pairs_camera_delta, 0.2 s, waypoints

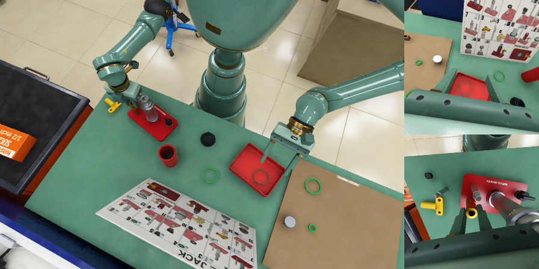R -266 -118 867, 4 39 92, 96 24 -15, 24. L 221 93 690, -38 84 39, -86 -48 18, 67. Base. Camera 853, 1 -37 -93

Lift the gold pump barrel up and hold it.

R: position x=+1 y=-1 z=-2 rotation rx=-1.0 ry=-5.0 rz=-14.2 grip=-24 | L: position x=+0 y=+0 z=+0
